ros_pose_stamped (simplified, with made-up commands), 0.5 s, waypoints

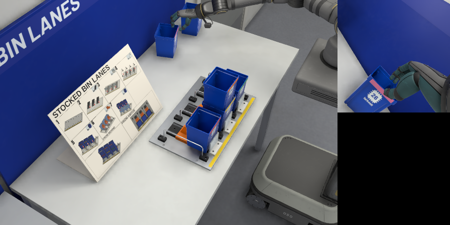R 734 103 146, 41 15 -90, 85 30 44, 24, tips 12 21 105, 18 58 105, 4 58 105. Base. Camera 11 1348 1159, 36 -57 -74, -85 -52 -1
pose: {position: {x: 0.7338, y: 0.1028, z: 0.1461}, orientation: {x: 0.562, y: 0.796, z: 0.184, w: 0.130}}
gripper: {position: 0.0242}
thumb: {thumb_x: 0.0124, thumb_y: 0.0209, thumb_z: 0.1046}
index: {index_x: 0.0175, index_y: 0.0577, index_z: 0.1049}
middle: {middle_x: 0.0036, middle_y: 0.0577, middle_z: 0.1049}
base: {forward: 0.0000, left: 0.0000, turn_left: 0.000}

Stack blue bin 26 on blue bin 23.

pose: {position: {x: 0.7332, y: 0.1026, z: 0.1020}, orientation: {x: 0.562, y: 0.796, z: 0.184, w: 0.129}}
gripper: {position: 0.0245}
thumb: {thumb_x: 0.0122, thumb_y: 0.0210, thumb_z: 0.1046}
index: {index_x: 0.0175, index_y: 0.0578, index_z: 0.1049}
middle: {middle_x: 0.0036, middle_y: 0.0578, middle_z: 0.1048}
base: {forward: 0.0000, left: -0.0001, turn_left: 0.000}
